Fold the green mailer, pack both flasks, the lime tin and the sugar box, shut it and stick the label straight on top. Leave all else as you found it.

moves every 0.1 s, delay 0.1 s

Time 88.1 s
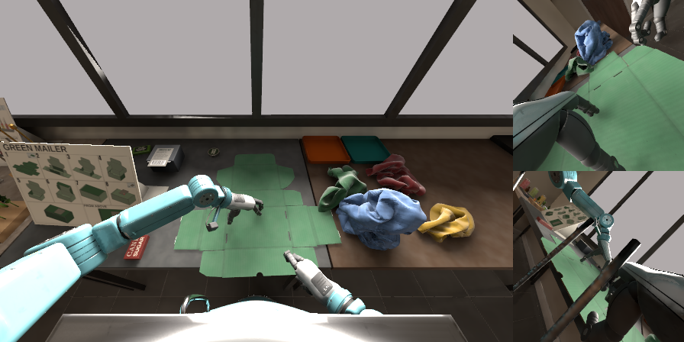C548 R523647277471587540449450571027t516517607i516576607m506544574e607592204 L487647319500600500406500465096t516512623i521399626m504393625e405594271 E500549

R500513500 L500503500
R499513500 L501503500
R499513501 L501503500
R498512503 L500503500
R497509505 L500503500
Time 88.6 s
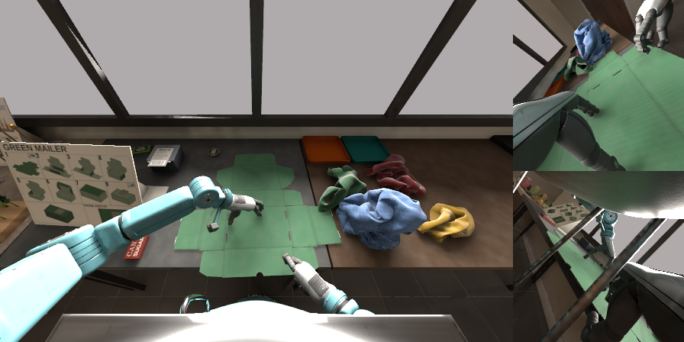C548 R523654278471587540450450571027t516517607i516576607m506544574e602595201 L487648319500600500406500465096t516512623i521399626m504393625e405594271 E500549

R494504508 L500503500
R492501509 L500503499
R492500511 L499503499
R493500511 L499504499
R496500507 Lm500500501
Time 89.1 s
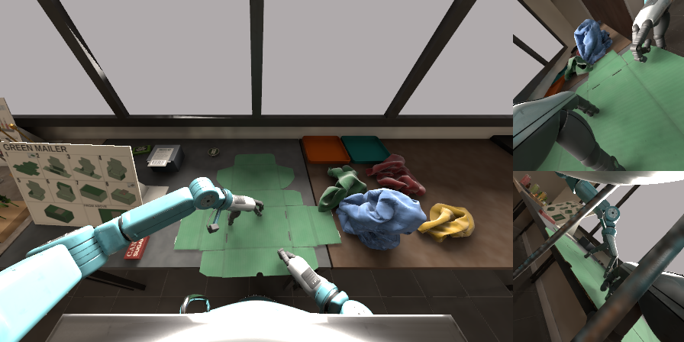C548 R519655282471587540450450571027t516517607i516576607m506544574e601598206 L487649319501600501406501465096t516512623i521399626m504393625e405594271 E500549

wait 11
Lm501500500
hold
Lm501500501
hold
hold
hold
hold
hold
hold
hold
hold
hold
Lm500501500
hold
hold
hold
hold
R499495501500501499500
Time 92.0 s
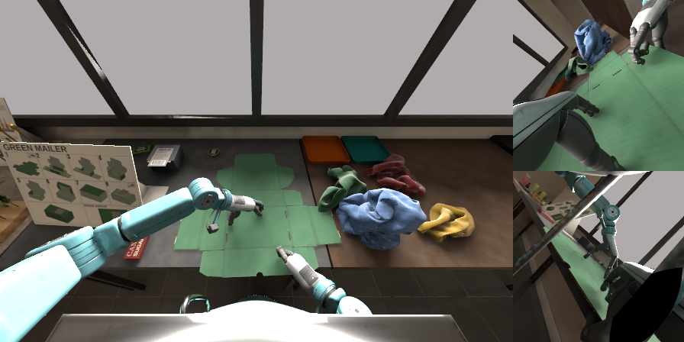C548 R519655283471587540450450571028t516517607i516576607m506544574e601599208 L487649319502600501407502464096t516512623i521398625m504394625e405594271 E500549

R498490501499502499500
R498487501499503499500
R497488502498503499500t500501500
R495487503498503499500 Lm500500501
R495487504497503499500
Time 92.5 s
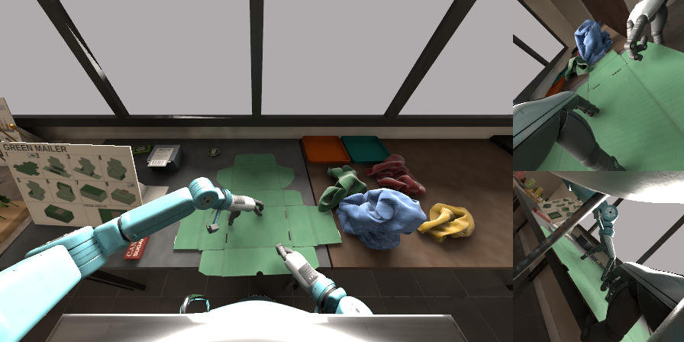C548 R518650284474588540451452573028t516517607i516576607m506544574e602599211 L487649319502600501407502464096t516512623i521398625m504394625e405594271 E500549

R495488505496504498500t500501499 Lt499500501
R495489507496503497500
R494489509495503497500 Lm501499500
R494490511495504497500t500502499e494508519
R494490511495504497500 Lt502498501i500496499
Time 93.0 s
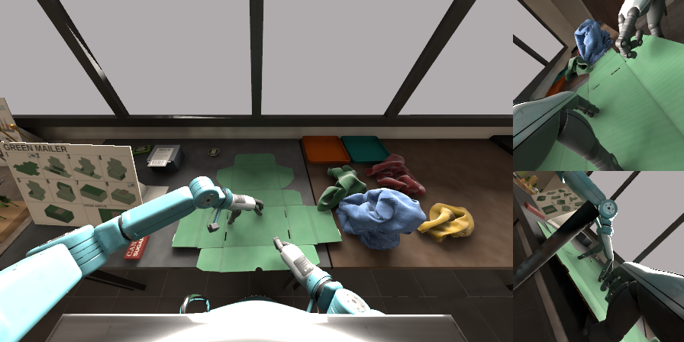C548 R516644286480592534455460580028t516517607i516576607m506544574e601602219 L487648320501600501407501464096t513514622i521398625m503394626e405594271 E500549

R494490512495504497500 Lt503497502i501495499
R494491512495504498500 Lt504496502i501495498m502499500
R494492513495504498500 Lt505496502i501498499
R496493514495504497500 Li500499500
R498494515494504497500t499502498 Lt506495502
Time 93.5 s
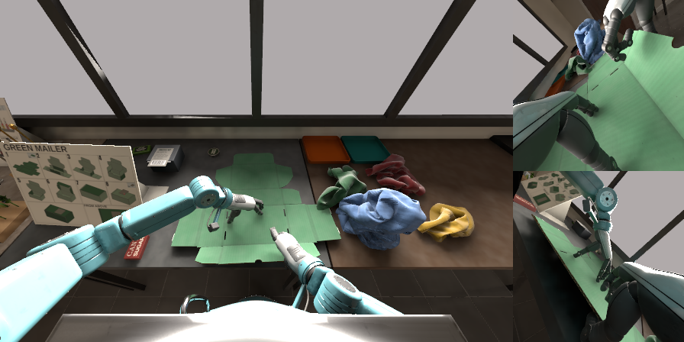C548 R514641290486595528458469585028t516517607i516576607m506544574e597605224 L487648320500600501407501464096t512514622i521395625m504393625e405594272 E500549

R499495515494504498500 Lm502501500
R500495515495504498500 Lt506495502
R500495515495504498500
R500496515495504498500 Lt506496502m501503501
R500497515t500501499 Lt507496502i500501500
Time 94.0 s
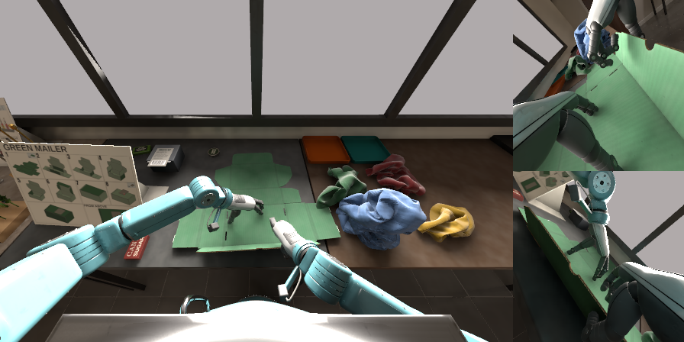C548 R514639297493598518464480591027t515518606i516576607m506544574e590609233 L487648320500600501406500465096t514512623i521394624m504391625e405594271 E500549

R499498516498501499500 Lm501504501
R498498515
R498499514500501500500t501501499
R499499510t501500500 Lm501505501
hold
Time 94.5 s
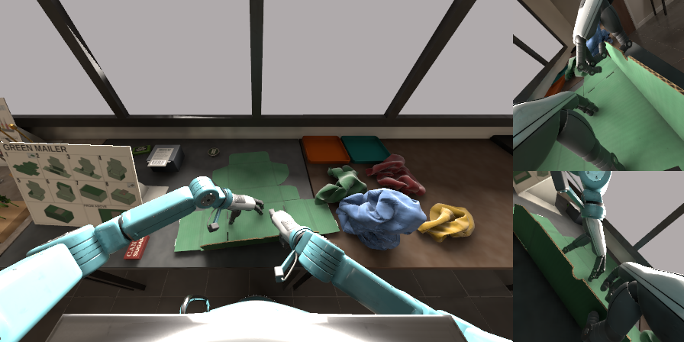C548 R514638303494599516465483592027t516518606i516576607m506544574e588610237 L487648319501600501406501465096t516510624i521395624m504392625e405594271 E500549

Lt504500500
Lt503500500m501505502
Lt503501500
Lt502501500
Lt501501500
Lt500501500m502505501
hold
R500499498 Lt500501499
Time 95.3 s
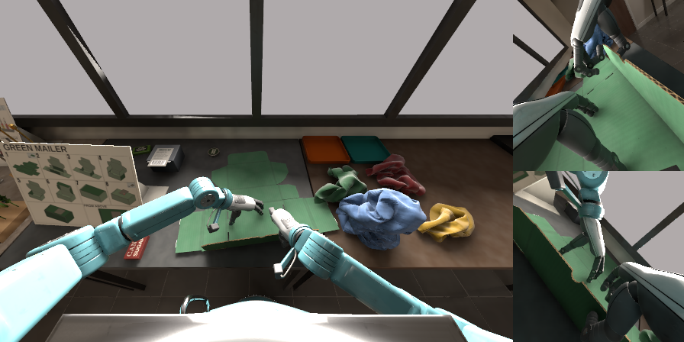C548 R513638304494599516465483592028t516517607i516576607m506544574e588610238 L487648319501600501407502464096t518511624i521395624m504393625e405594271 E500549

R500499494 Lt499501499
R501500492 Lm501505501
R501500492t499501499e504499497 Lt499501500
R501500492 Lt500501500
R500500492 Lt499501500
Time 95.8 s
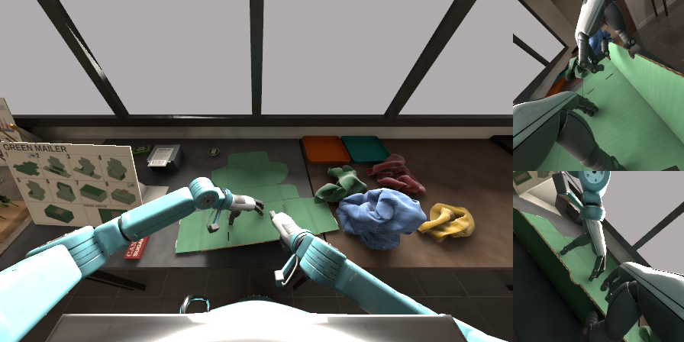C548 R514638300494598516465483592027t516518606i516576607m506544574e589609236 L487648319502600501407502464096t516512623i521395624m504394625e405594271 E500549

R500501491
R500503490
R501503490 Lt499500499
R501503491
R500502494 Lt500499500
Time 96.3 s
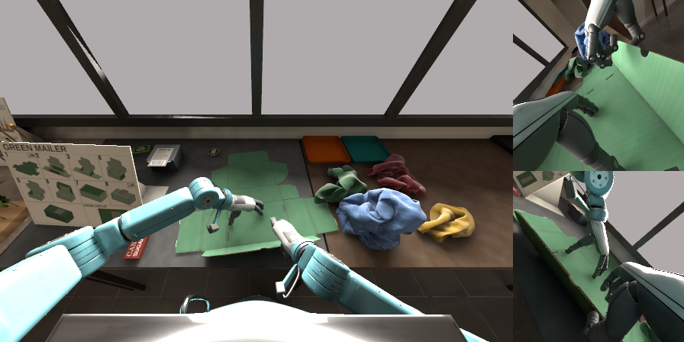C548 R514639294494598516466483592027t516518606i516576607m506544574e590609231 L487649319502600501407502464096t515512622i521395624m504394625e405594271 E500549

R500501498
Lt500500501
hold
Rt500499500
hold
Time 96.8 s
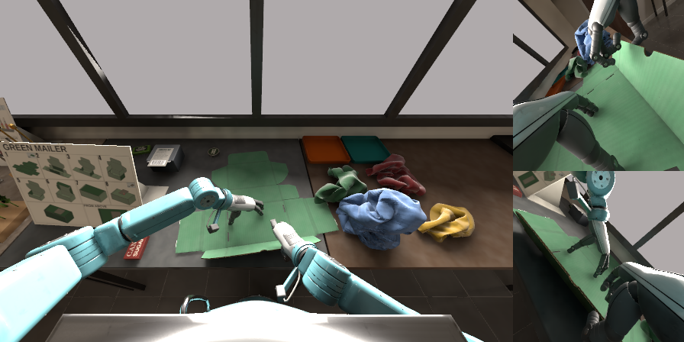C548 R514639294494598516465483592027t516518606i516576607m506544574e590609231 L487649319502600501407502464096t515512623i521395624m504394625e405594271 E500549

Lm501505500
R500500500t501499500
R501503496501499500500
R501506491502497501500 Lm501504501
R499507490502496501500
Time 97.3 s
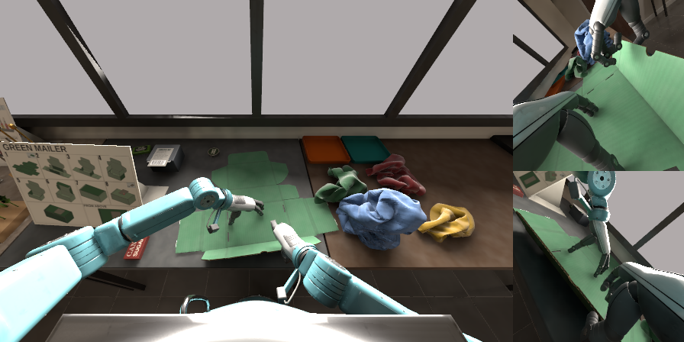C548 R515640293494598517464482592028t517517607i516576607m506544574e591609230 L487649319501600501407502464096t515512623i521395624m504394625e405594271 E500549

R497507491503496501500
R494507494503496501500
R491507496502495502500
R489508498502494502500 Lm501504502
R490508500503494501500
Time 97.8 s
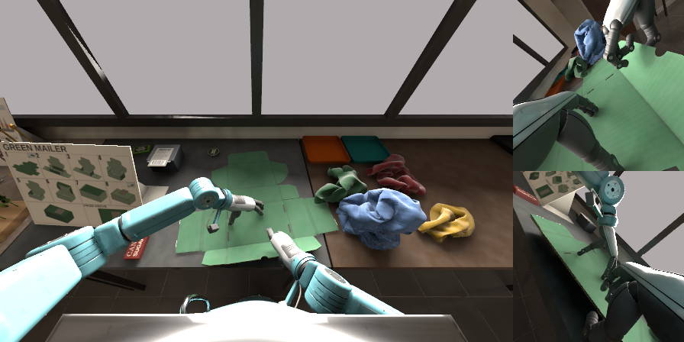C548 R511644289489597521458477587028t517517607i516576607m506544574e593607227 L487649319501600501407502464096t515512623i521395624m504394625e405594271 E500549

R493505500
hold
Lm500503501
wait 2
L498499500
L498495501
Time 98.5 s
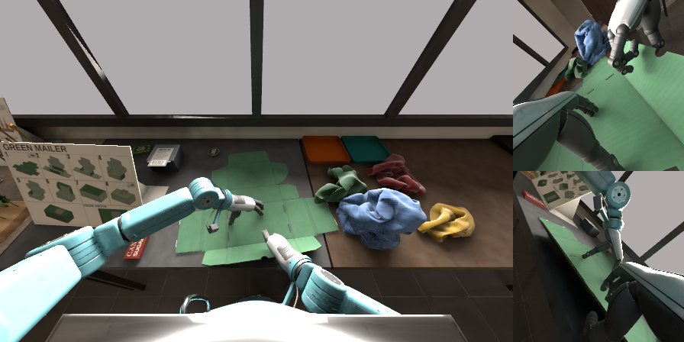C548 R509645289488597523454474585028t517517607i516576607m506544574e593608227 L487648319502600501407502465096t515512623i521395624m504394626e405594271 E500549

L497494505499501501500m500502500
L496497510m500498499
L495499513500502501500m500497499
L496499513
L495500512500502500500
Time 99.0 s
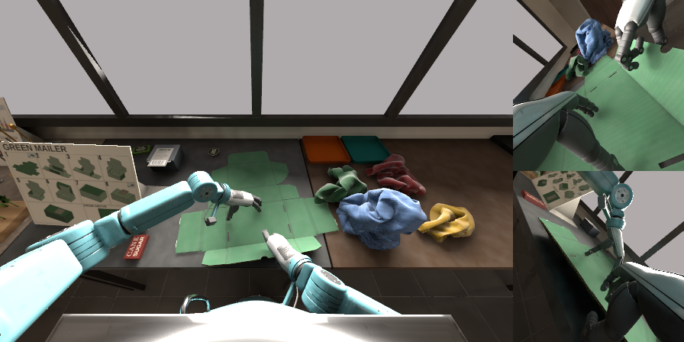C548 R509645289488597523454474585028t517517607i516576607m506544574e593608227 L485647323500600500406500467096t515512623i521395624m504395626e405593273 E500549

L494501511
L496505508
L499509503
L500508500
hold
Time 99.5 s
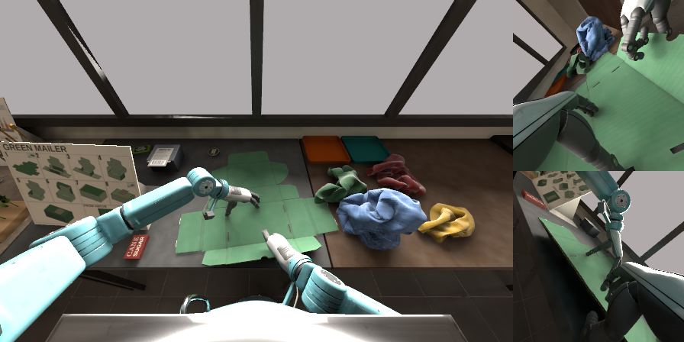C548 R509645289488597523454474585028t517517607i516576607m506544574e593608227 L483648327501600501405501468096t515512623i521395624m504395625e406592275 E500549

L499505499
Lm500498500
R500500501 Lm499498500
R500497505
R500493509499501500500
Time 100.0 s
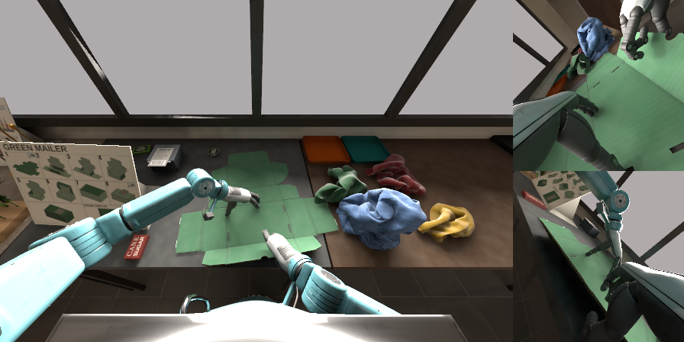C548 R509645289488597523454475585028t517517607i516576607m506544574e593608227 L483649327502600501405502468096t515512623i521395624m504394625e406592274 E500549

R501490511498503499500
R503490511496504498500
R503490511495505498500t499501500 Lm499498501
R502492511495505498500
R501494512496505498500 Lm500499501
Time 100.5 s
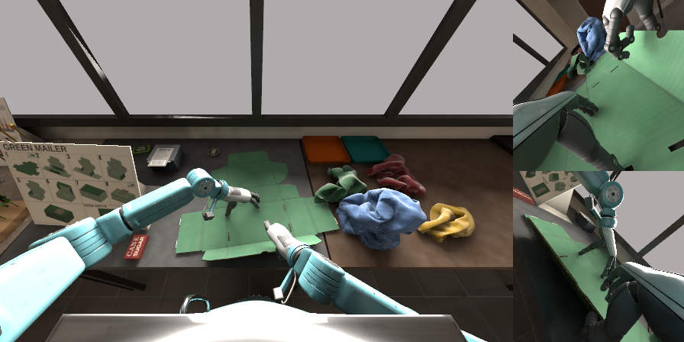C548 R510640295492598517460482590028t517517607i516576607m506544574e589610233 L483649327501600501405502468096t515512623i521395624m504393625e406592274 E500549

R500494513496505498500
R500494513495505498500e489502517
R501495514495505498500 Lm501501500
R502497515495505498500 Lt500501500
R502499516495505498500t499501499
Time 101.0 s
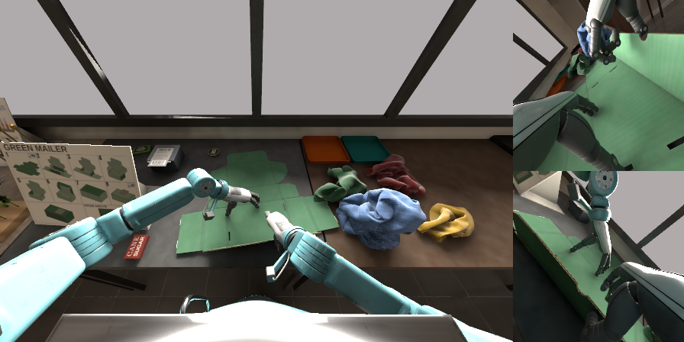C548 R510638301497600509468491594028t516517607i516576607m506544574e582611241 L483649327501600501405502467096t515512623i521395624m503392625e406592275 E500549

R502500516495505498500 Lm502502501
R501501516496504499500 Lm502503501
R501502516496504499500
R500503516496504499500 Lm502504501
R499503516497503499500
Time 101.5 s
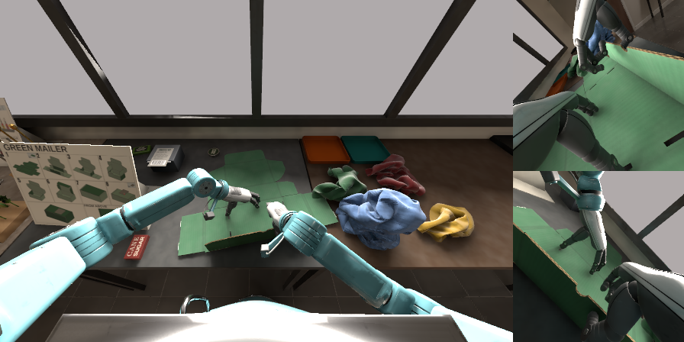C548 R511638308499600502475498597028t516517606i516576607m506544574e578612246 L483649328501600501405501467096t515512623i521395624m504391625e406592275 E500549

R499504516 Lm501505501
R498505514 Lm501505501
R497506513
R498508512
R499511512
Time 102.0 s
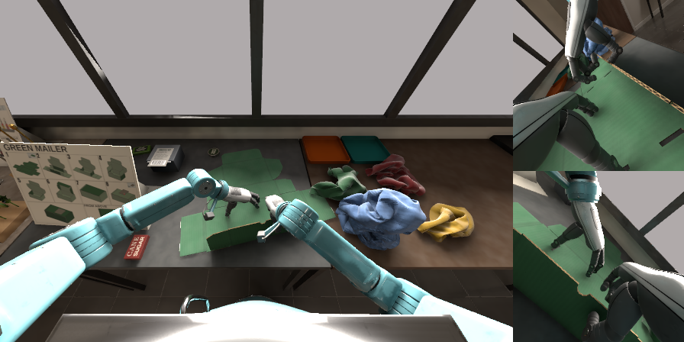C548 R510641315500600500476500597027t515518606i516576607m506544574e574611251 L483649327502600501405502468096t515513623i521395624m504393625e406592274 E500549

R499512511
R499512509
R499509506 Lt500499500
hold
Rt501500500
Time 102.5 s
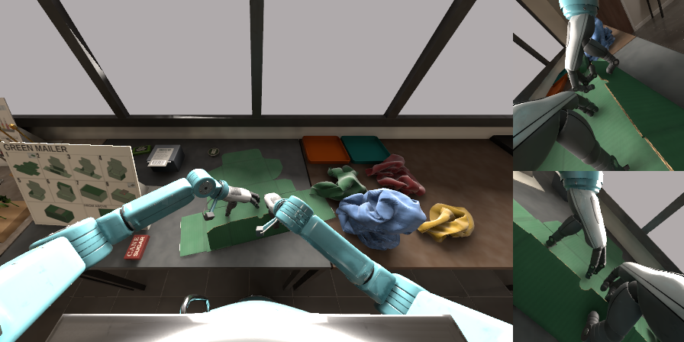C548 R509644319500600499476501597028t516518606i516576607m506545575e573611253 L483649327502600501405502468096t515512623i521395624m504393625e406592274 E500549

R501504500m500498498 Lm501504501
Lm501504502
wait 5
Rt500501500
Lm500504500
hold
hold
hold
Lt500501500
Lm501504501
Rm499498499 Lt501500500
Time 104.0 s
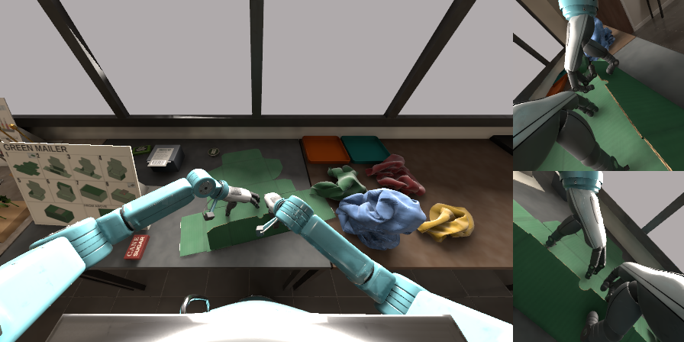C548 R509644319500600500476500597028t516517607i516576607m506544574e573611253 L483649327502600501405502468096t515512623i521395624m504394625e406592274 E500549

hold
hold
hold
Rt500502499
Rm500499499
hold
Rm501499500
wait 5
Lm501504502
R500504501
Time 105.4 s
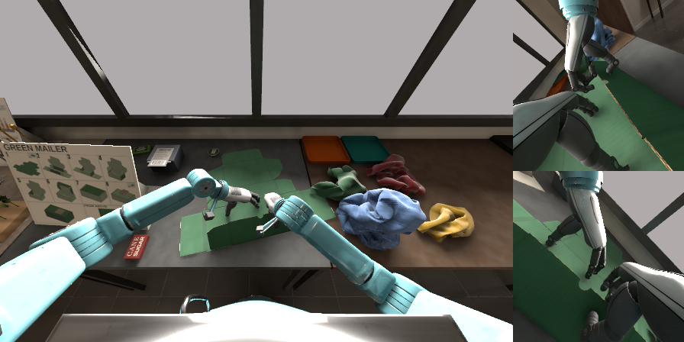C548 R509644319500600500476500597027t516517606i516576607m506543574e573611253 L483649327502600501405502468096t515512623i521395624m504394625e406592274 E500549

R499505504
R499505506
R498506507m500500499
R498507508
R498509507 Lm501503500
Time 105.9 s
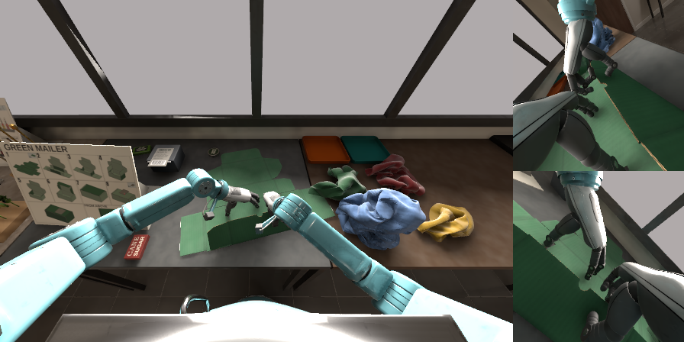C548 R509645321500600499476501597027t516517606i516576607m506543574e572611254 L483649328502600501405502467096t516512623i521395624m504395626e406592275 E500549

R499509505t500502500
Lm501502500
Rm500500501
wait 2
Lm502502500
Rt501502500
Lm502501500
Lm502501501
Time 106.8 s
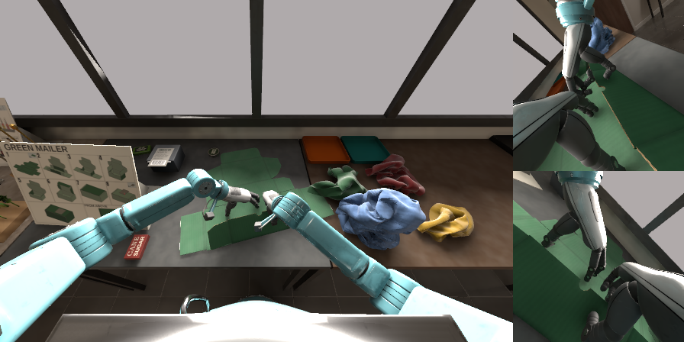C548 R508645323500600499476501597028t516518607i516576607m506544574e571611255 L483649328502600501405502467096t516512623i521395624m504394626e406592275 E500549

hold
Rm500501500
Lm501501501
hold
Lm501500501
Rt502502500m500499500
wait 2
R500506502
R500501502
R500495501 Lm501499500
R501491497t501502499
R502490493
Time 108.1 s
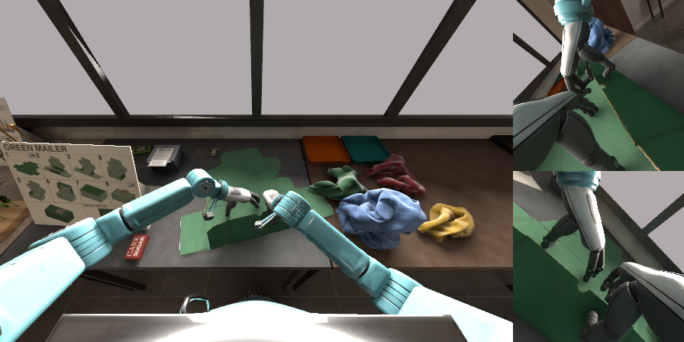C548 R509644322500600499476501597027t517517607i516576607m506543574e571611255 L483649327502600501405502468096t516512623i521395624m505394625e406592274 E500549

R503491489
R503492487
R503494486t499500500
R503496486e508501494
R504498485
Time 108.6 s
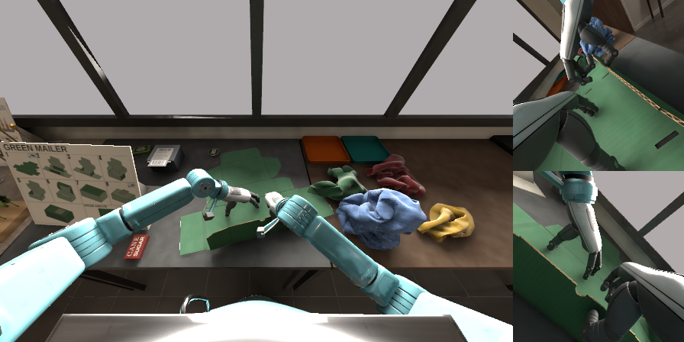C548 R510639315500600500476500597026t517519606i516576607m506543574e574611251 L483649327502600501405502468096t516512623i521395624m505394625e406592274 E500549

R505500485t499499500 Lm500499500
R504503485
R504504487
R503502492 Lm500499501
R501501497
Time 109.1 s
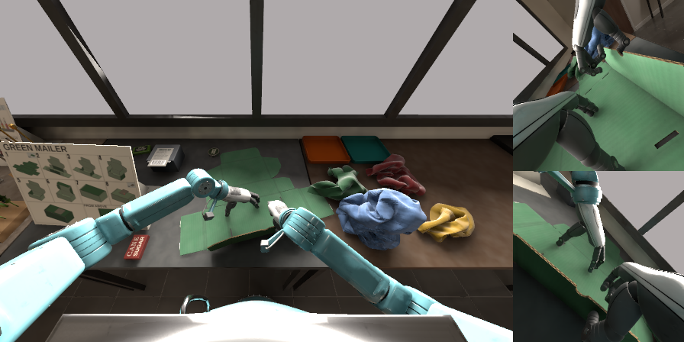C548 R512639308500600500476500597027t516518606i516576607m506543574e578612246 L483649327502600501405502468096t516512623i521395624m504394625e406592274 E500549

hold
hold
Lm499499500
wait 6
R502502496
R503504490
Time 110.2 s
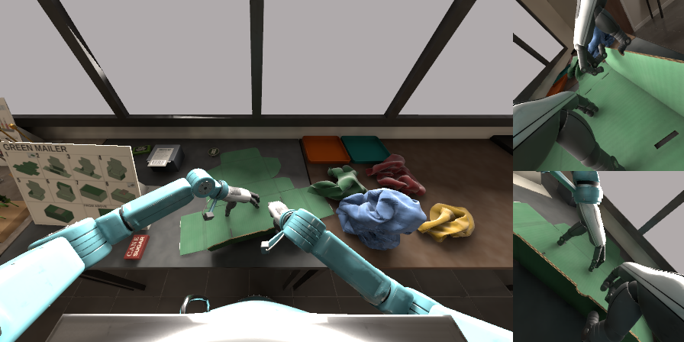C548 R512639308500600500476500597027t516518606i516576607m506543574e578612246 L483649327502600501405502468096t516512623i521395624m504394625e406592274 E500549

R503506488
R503507488
R504507490
R504507490
R502505494
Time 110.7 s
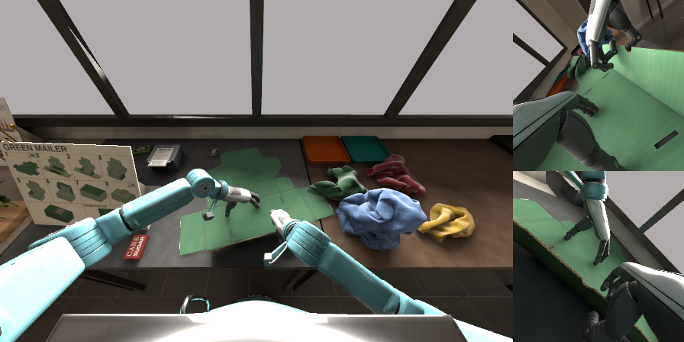C548 R514642302500600500476500597027t516518606i516576607m506543574e580612241 L483649327502600501405502468096t516512623i521395624m504394625e406592274 E500549

R501503498m500501500 Lm500499500
hold
Lm500499501
hold
Lt499500500m500499501
hold
Rm500499500
hold
hold
Lm500498500
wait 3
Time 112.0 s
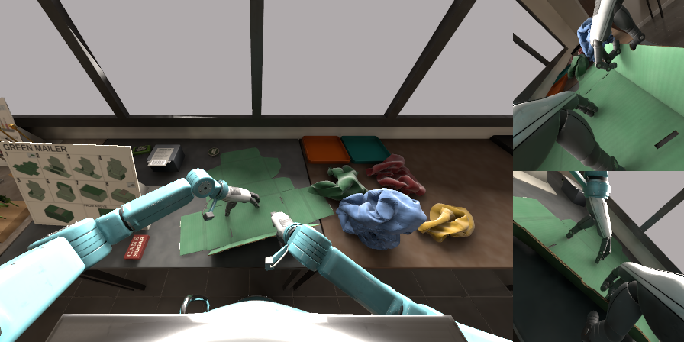C548 R515643301500600500476500597027t516518606i516576607m506543574e581612240 L483649327502600501405502468096t515512623i521395624m504394625e406592274 E500549

hold
hold
hold
hold
Rm500501500
Lm500498500
hold
hold
Rm500499500
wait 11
Rt500499501i500500501
Rt501497505i500504507m500500505
Rt502490513i500513515m499504522
Rt501480516i502523515m498527543
Rt496476512i504521510m497549544
Rt498481505i505512503m498558528
Rm500536509
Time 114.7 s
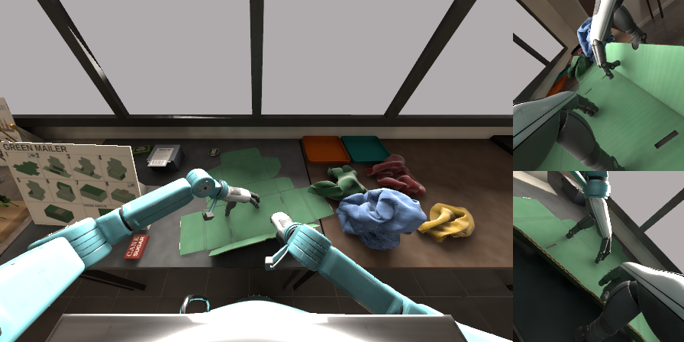C548 R515643301500600500476500597078t515495624i518602625m504576622e581612240 L483649327502600501405502468096t515512623i521395624m504393625e406592274 E500549

Rt501495499i502503499m501519500
Rm501508499
Rt500505501i500503499m500498500
R501499500503500501500t500511501i500495500m500489500 Lm499499499
R503498500507499502500t500516501i500489500m500487500
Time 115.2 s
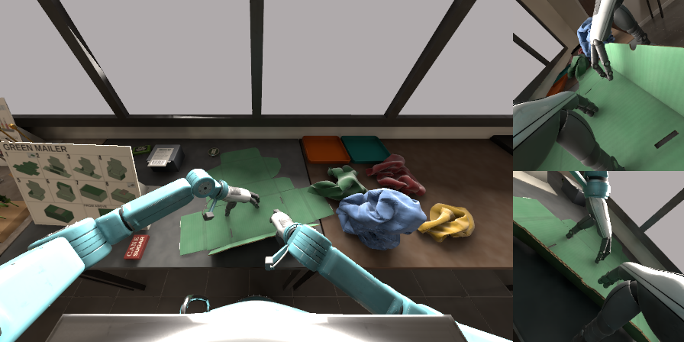C548 R515643301500600500476500597096t516491624i521602626m504603625e581612240 L483649327502600501405502468096t515512623i521395624m504393625e406592274 E500549

R504497499509499502500t499513500m500487500 Lm499499500
R504497499510499502500t499511500m500487500 Lt501500500
R504497500510499503500t500512500i500495499m500488501
R504497499509499503500t500513500i500489500m500488500 Lm500499501
R504497499509500502500t500511500i500488500m500489500
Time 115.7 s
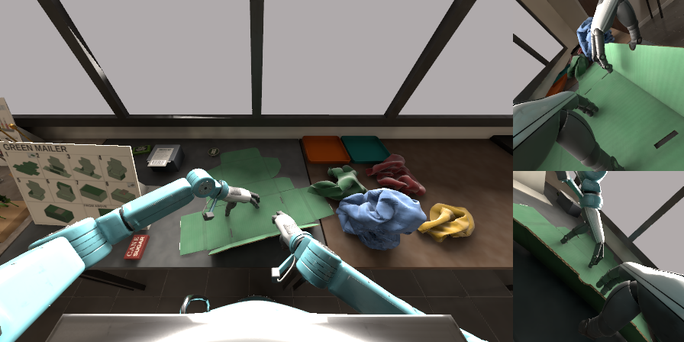C548 R516641301495598518475481595055t515513625i521587625m504580625e588610232 L483649327502600501405502468096t515512623i521395624m504393625e406592274 E500549

R503497499510500502500t500508500i500488500m500495500
R502498499510499503500t500502500i500494500m500496500
R503498499510499503500t500502500i500495500e510494489
R504498500509499502500i500498500
R504498500509499502500t501509498i500493499m500496499
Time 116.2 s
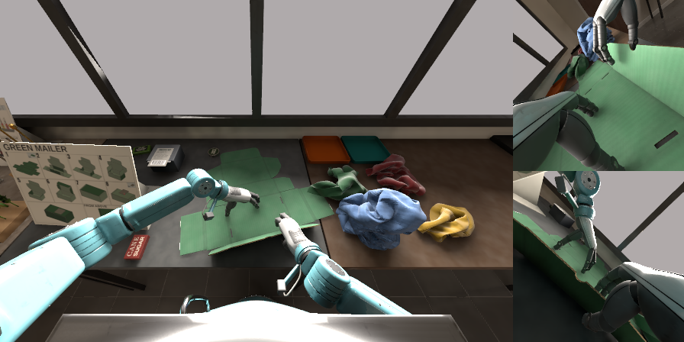C548 R518640301491594534475465590039t515520625i521575626m504573625e592608227 L483649327502600501405502468096t515512623i521395624m504394625e406592274 E500549

R503499500506500502500t500501500i500499500m500499500
R501500500503500501500i500499500
hold
R500500500m500501500 Lm500499501
Rt500501500m500499500
Rt500505500i500495500m500495500
hold
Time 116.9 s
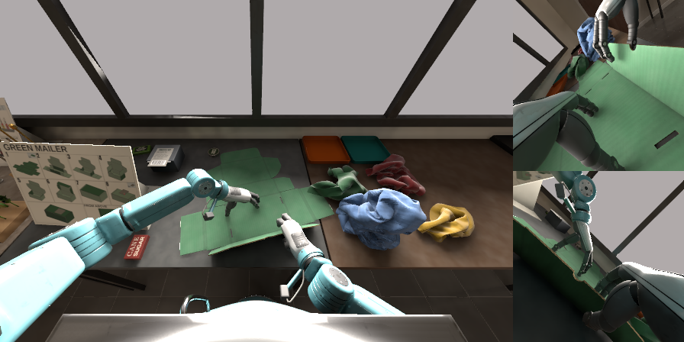C548 R518639301488591541476458587035t515522624i521573625m504572625e594607223 L483649327502600501405502468096t515512623i521395624m504394626e406592274 E500549

Rt500505500i500495500m500495500
Rt500505500i500495500m500495500
Rt500504500i500495500m500495500
Rt500504500i500495500m500495500
Rt500504500i500495500m500495500
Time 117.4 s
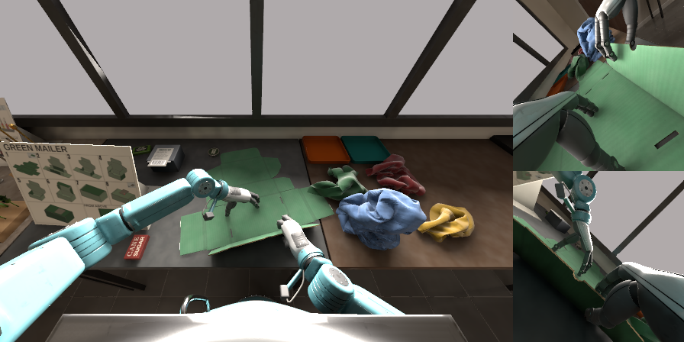C548 R518639301489591541476458587020t515529625i521565625m504564625e594607223 L483649327502600501405502468096t515512623i521395624m504394626e406592274 E500549

Rt500505500i500495500m500495500 Lm500499500
Rt500505500i500495500m500495500
Rt500505500i500495500m500495500
Rt500505500i500495500m500495500
Rt500505500i500494500m500495500 Lm500499500
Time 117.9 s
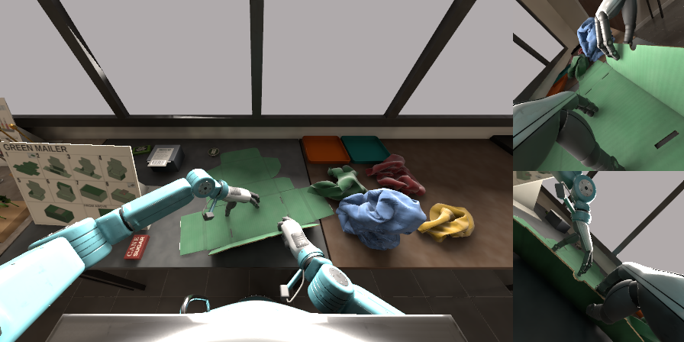C548 R518639301489591541476458587007t516535625i521558626m504557625e594607223 L483649327502600501405502468096t515512623i521395624m504394625e406592274 E500549

Rt500505500i500494500m500500499
Ri500496500m500499500
Rt501511496i500493497m500496498
Rt502522490i499486492m500492496 Lm500499500
Rt503528486i498482490m501490495
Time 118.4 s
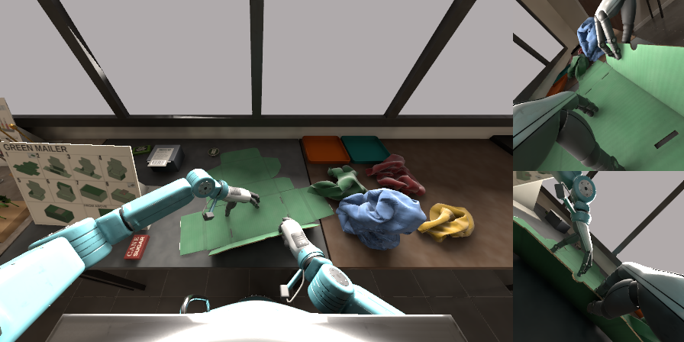C548 R518639301489591541476458587000t516540625i521553626m504554625e594607223 L483649327502600501405502468096t515512623i521395624m504393625e406592274 E500549

hold
Ri497482492m501490496
Rt502527487
Lm500499501
hold
Lt499500500
L500497498
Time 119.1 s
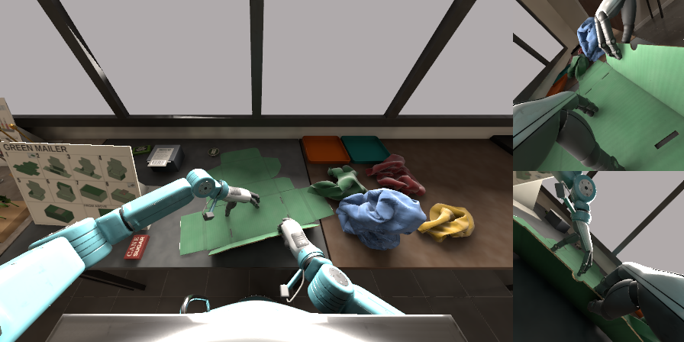C548 R519639301489591541476458587000t516541624i523552625m505553625e594607223 L483649327502600501405502468096t515512623i521395624m504394625e406592274 E500549

L500487496
L501478496
L500476496m500501500
L500476497t501500500
Rt503527487i496481491 L501476497
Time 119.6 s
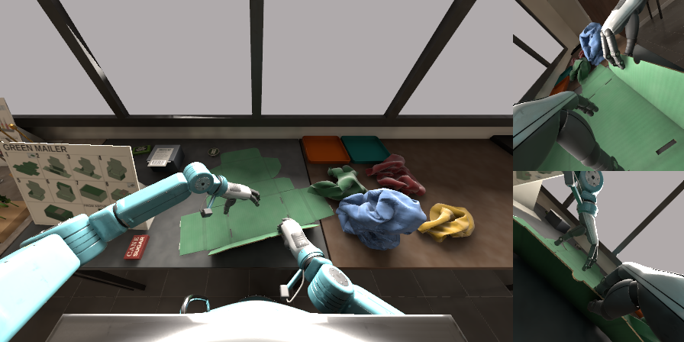C548 R518639301489591541476458587000t516541624i523552625m505553625e594607223 L483640325500600500405500468096t515512623i521395624m504393626e404590275 E500549

L500476496e494490506
L499477496
L499483497
hold
hold
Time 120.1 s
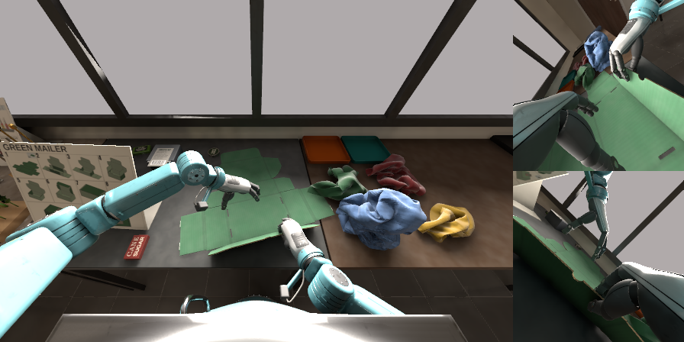C548 R518639301488591541476458587000t516541624i522552626m505553625e594607223 L483629323500600500405500468096t516512623i521395624m504393626e401586277 E500549

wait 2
R501501502 B499500500
R501501504 B497501500
R502501505 B496501500
R502501506 B494502500
R503501508 B493502500
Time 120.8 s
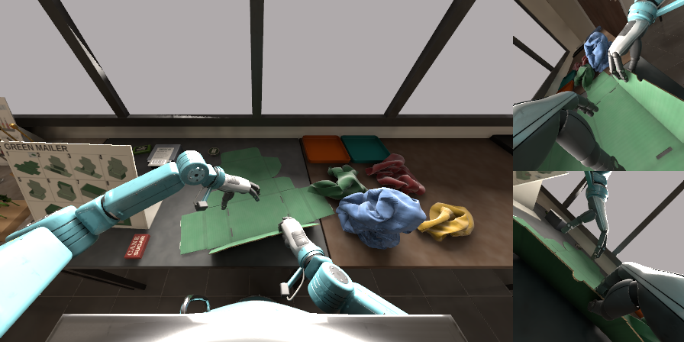C548 R519639303489591541476458587000t516541624i522552625m505553625e594607224 L483629324500600500405500468096t516512623i521395624m504393626e401586277 E500549

R503500510 B491503500
R503501511 B489503500
R503501512 B488503500
R504501513 B488503500
R504500514 B487504500
